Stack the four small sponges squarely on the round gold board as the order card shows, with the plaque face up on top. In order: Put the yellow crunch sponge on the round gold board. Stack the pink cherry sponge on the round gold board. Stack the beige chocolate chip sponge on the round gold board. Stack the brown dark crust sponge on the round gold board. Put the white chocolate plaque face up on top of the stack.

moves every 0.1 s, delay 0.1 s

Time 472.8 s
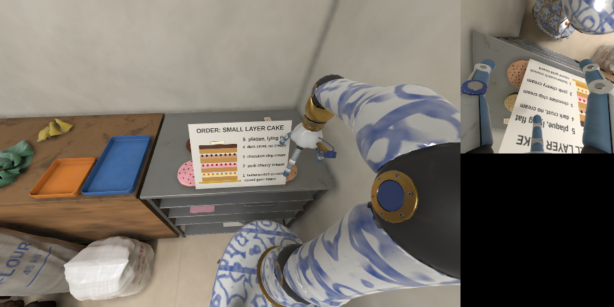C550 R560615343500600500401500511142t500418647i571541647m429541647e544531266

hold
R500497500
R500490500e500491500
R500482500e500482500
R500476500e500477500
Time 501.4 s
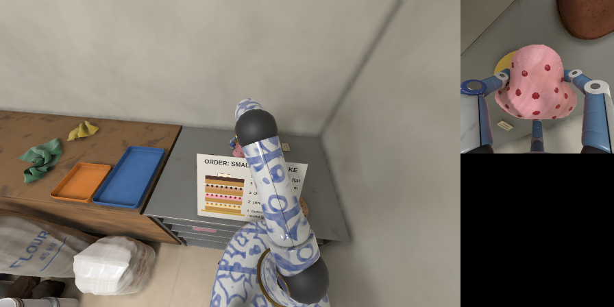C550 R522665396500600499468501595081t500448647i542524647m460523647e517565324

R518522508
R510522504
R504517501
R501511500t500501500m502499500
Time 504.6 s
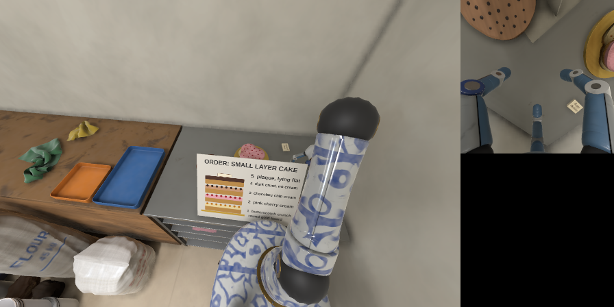C550 R591662362481598503476493597084t500445647i542524647m459524647e556552314

R505501450499501504500t500508500i489494500m511494500
R494504447499502505500t500509500i489494500m511494500
R489506447500502505500t500512500i489493500m511493500
R488507453500501505500t500512500i489493500m510494500
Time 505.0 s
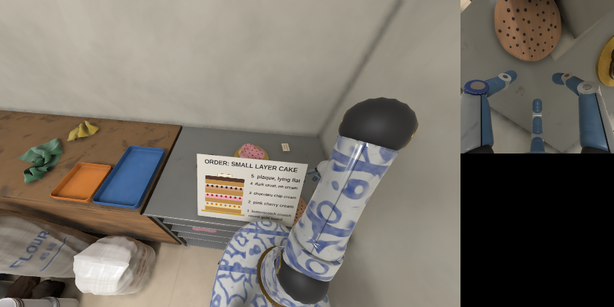C550 R593662344475597503478491597062t500454647i531518647m470518647e561546306

R488506461499501505500t500513499i494497499m505497499
R490505471499502505500t500513499i495497499m504498499
R493503479499502504500t500504500
R497501488t500504499i490494497m509495497
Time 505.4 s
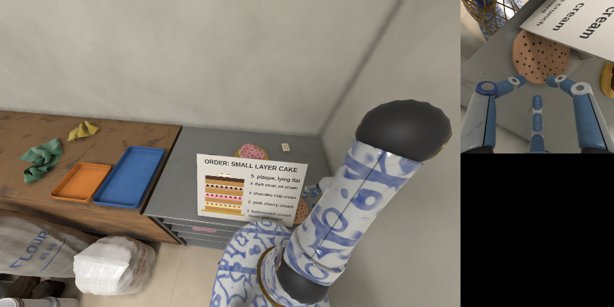C550 R588665326468595505482489598036t500471646i521512647m479512646e563543298

Rt500501500i499500500m501499500
R500500500500500501500t500504501
Rt500503501
Rt500501500i499500500m500500501
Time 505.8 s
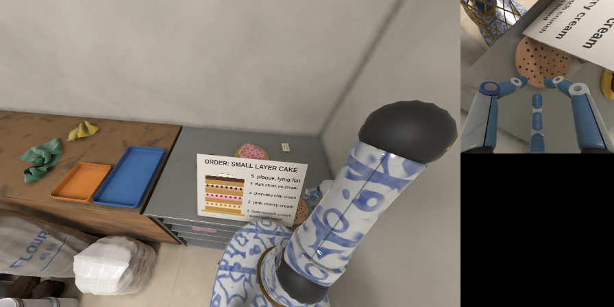C550 R587665324466594505483489598030t500474647i519511646m481511646e563542297

Rt500502500i501500501m499501501
Ri501500500
Rt500502500
R499501500
R497507501
R494514502
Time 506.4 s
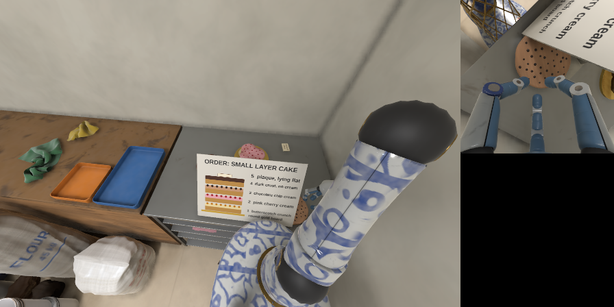C550 R587666324466594505483489598030t500477647i520511646m480511647e564543297

R490521502
R488525502e504511516
R489524501
R491519501
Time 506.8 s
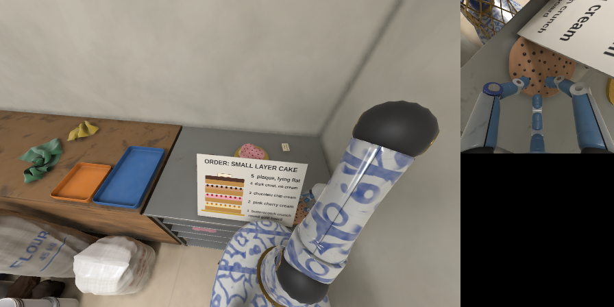C550 R583675325466594504482489598030t500477647i520511646m480511647e566546303

R494513500
R496508500500500499500
R501504500500500498500
R506502500500500497500m499500500
